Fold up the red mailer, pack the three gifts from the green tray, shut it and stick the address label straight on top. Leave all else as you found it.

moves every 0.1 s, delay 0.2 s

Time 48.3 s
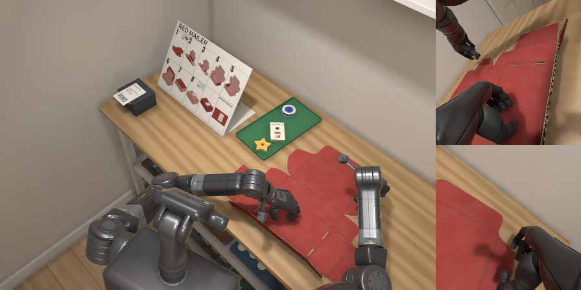C551 R632796443491599493578511561027t516517607i516576607m506544574r490540566l479539560e600760355 L559801422501600500400501497028t516470623i521428625m504427625r488425622l472423610e462781438

R509512510
hold
hold
hold
hold
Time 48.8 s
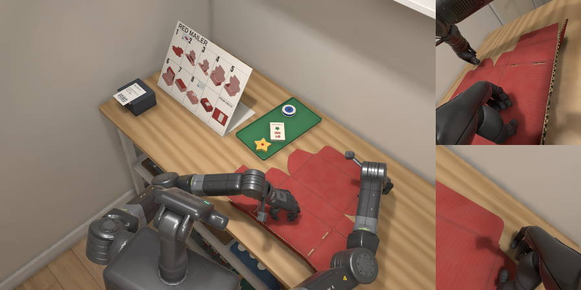C551 R637802448490599492579513560027t516517607i516576607m506544574r490540566l479539560e596759362 L559801422501600500400501497028t516470623i521428625m504426625r488425622l472423610e462781438

hold
L496510501
R499498501
hold
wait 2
R499500500
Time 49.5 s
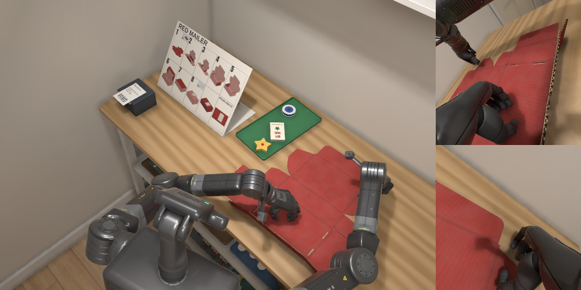C551 R637802448490599492579512560027t516517607i516576607m506544574r490540566l479539560e596759363 L559801422501600500400501497028t516470623i521428625m504426625r488425622l472423610e462781438

R499503500
R499506500
R499506500
R499505500
R499503500
hold
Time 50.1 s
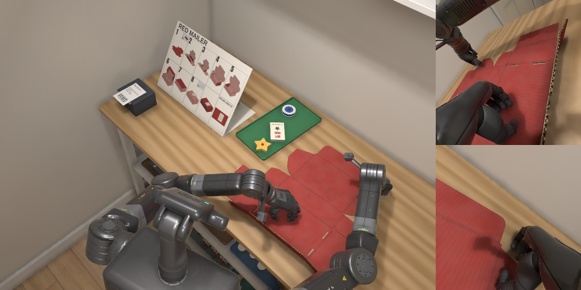C551 R637804448490599492579512560027t516517607i516576607m506544574r490540566l479539560e596760363 L559801422501600500400501497028t516470623i521428625m504426625r488425622l472423610e462781438

R499500500
R499501499
hold
R499500500
hold
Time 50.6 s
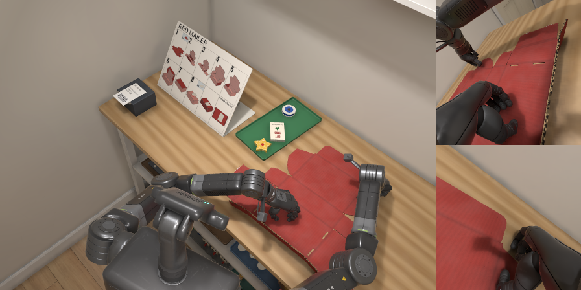C551 R637806448490599492579512560027t516517607i516576607m506544574r490540566l479539560e596761362 L559801422501600500400501497028t516470623i521428625m504426625r488425622l472423610e462781438

hold
hold
hold
R499500500
hold
R499501499i500501501
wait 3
R497501499
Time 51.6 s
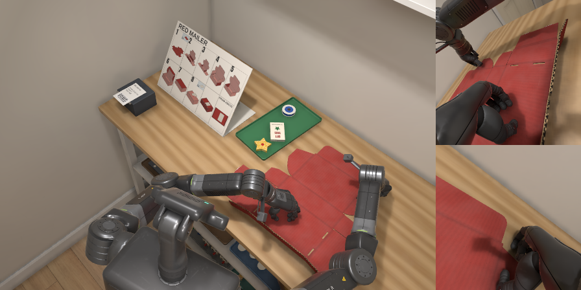C551 R637806448490599493579512560027t516517607i516576607m506544574r490540566l479539560e596761362 L559801422502600500400502497028t516470623i521428625m504426625r488425622l472423610e462781438

R496501498
R496501497
R496501497
R496501497i499501501
R496501498
R496501498
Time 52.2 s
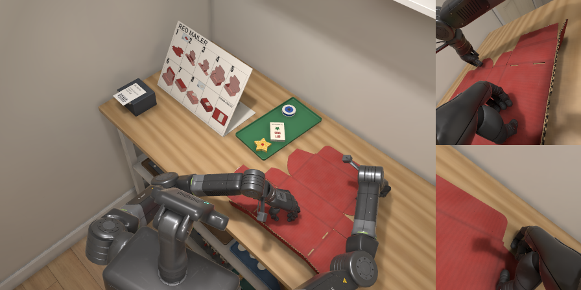C551 R636806447491599493579512560028t516517607i516577607m506544574r490540566l479539560e596762361 L559801422501600500400501497028t516470623i521428625m504426625r488425622l472423610e462781438

R496501498
R497501497i500499501
R497501497
hold
R497501498
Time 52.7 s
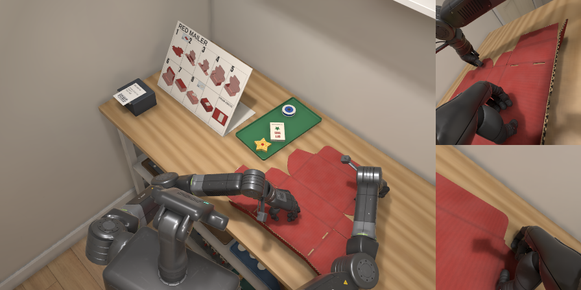C551 R635806447491599493579512560028t516517607i516578607m506544574r490540566l479539560e597762360 L559801422501600500400501497028t516470623i521428625m504426625r488425622l472423610e462781438

R497501498
hold
R498501499i500499501
hold
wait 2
Ri500499500
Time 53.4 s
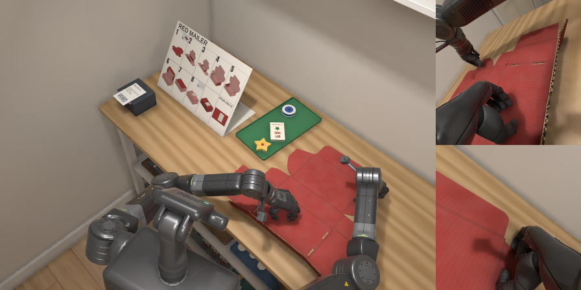C551 R634805446490599493579512560028t516517607i516577608m506544574r490540566l479539560e597763359 L559801422501600500400501497028t516470623i521428625m504426625r488425622l472423610e462781438

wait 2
R498501499
R497501498499501500500
R496501498
R496501498
R497500498i500497500
R497499498
R497497499
R498496499i501495499
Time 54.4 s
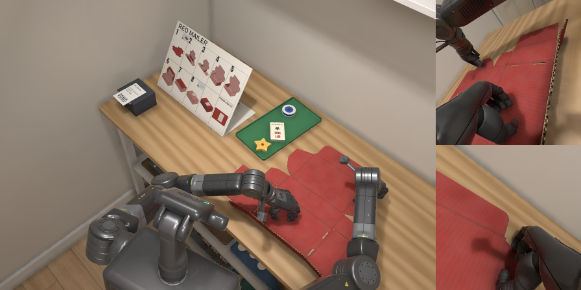C551 R633805446491599493580512559029t516517607i516579608m506544574r490540566l479539560e598763358 L559801422501600500400501497028t516470623i521428625m504426625r488425622l472423610e462781438

R498494499i501494499
R498492499i501493498
R498492499499499501500
R498493499i501493498
R497493500499499501500i501493498
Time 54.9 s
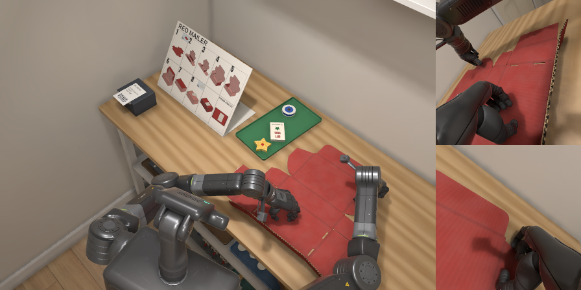C551 R633803445490599492580512559029t516517607i516579608m506544574r490540566l479539560e598762358 L559801422501600500400501497029t516471623i521428625m504426625r488425622l472423610e462781438

R497493499
R497492499499499501500i501492498
R497493499
R496493499
R496493499500499500500
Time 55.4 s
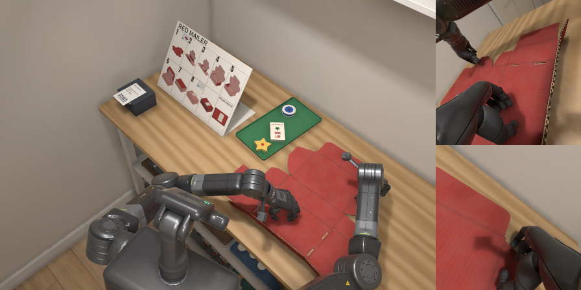C551 R633800445489599491579515560028t516517607i516578608m506544574r490540566l479539560e598760359 L559801422501600500400501497029t516472623i521428625m504426625r488425622l472423610e462781438

R496493499i501492498
R496493499i501492497
R496493499499499501500i501491497
R496493499499498501500
R496493499
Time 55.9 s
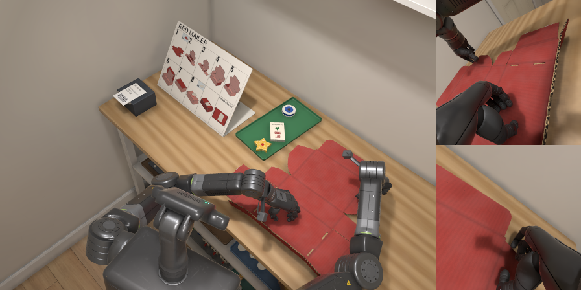C551 R633797445489599491578515560028t516517607i516578608m506544574r490540566l479539560e598759359 L559801422501600500400501497030t516472623i521429625m504426625r488425622l472423610e462781438

R495493499
R495493499
R495493499499499501500i501491498
R495493499
R495493499
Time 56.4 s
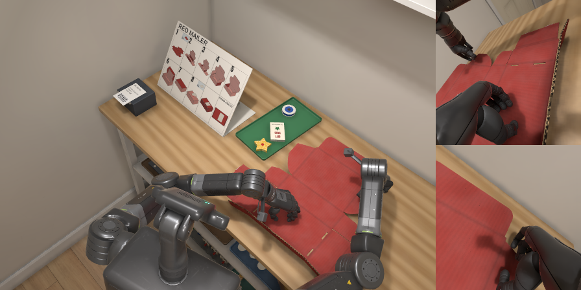C551 R633794444488599490577516561028t516517607i516577607m506544574r490540566l479539560e598757359 L559801422501600500400501497030t516472623i521429625m504426625r488425622l472423610e462781438

R495494499
R495494499500498501500
R495494498
R495493498
R495493498499499500500
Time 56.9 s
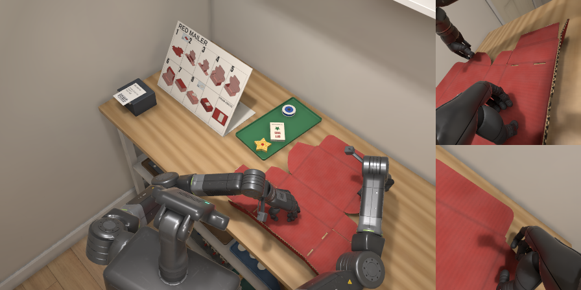C551 R632791443487599489576517562028t516517607i516577607m506544574r490540566l479539560e599756359 L559801422501600500400501497030t516472623i521429625m504426625r488425622l472423610e462781438

R495493499
R495494499499499501500
R495494498
R494494498
R494494498
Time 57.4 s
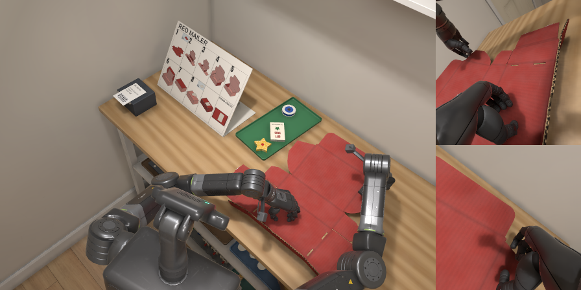C551 R632788443487598488576518563027t516517607i516576607m506544574r490540566l479539560e599755359 L559801422501600500400501497030t516472623i521429625m504426625r488425622l472423610e462781438

R495494498499499501500
R495494498499498501500i501493499
R494494498
R494494498
R494494498
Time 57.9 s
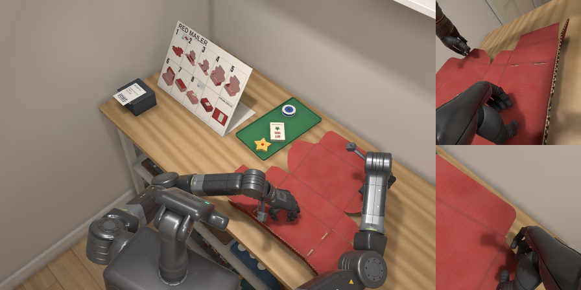C551 R631785442486598488575519563027t516517607i516576607m506544574r490540566l479539560e599754359 L559801422501600500400501497030t516472623i521429625m504426625r488425622l472423610e462781438

R494494498499499501500i501493498
R494494498
R495495498
R494495498i501494498
R494494498499498501500
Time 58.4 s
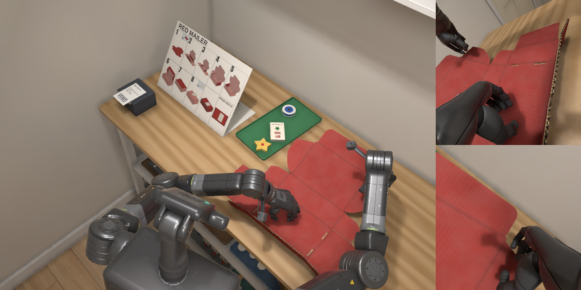C551 R630782441486598487575519563027t516517607i516576608m506544574r490540566l479539560e600753358 L559801422501600500400501497030t516472623i521429625m504426625r488425622l472423610e462781438

R494494498
R494494498i501494499
R496494498i500500501
R498494498i499505502
R498494498i499506501
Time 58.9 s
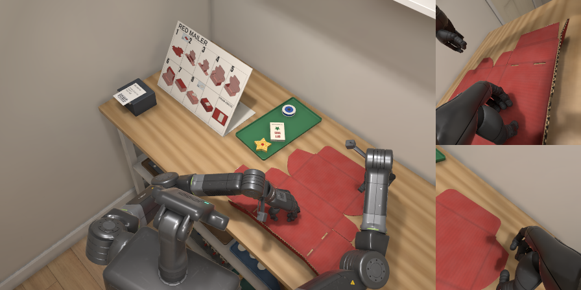C551 R628779440485598486574521565024t516517607i517570606m506544574r490540566l479539560e600752358 L559801422501600500400501497030t516473623i521428625m504426625r488425622l472423610e462781438

R497494497499499501500
R497494497
R497494497
R498495498
hold
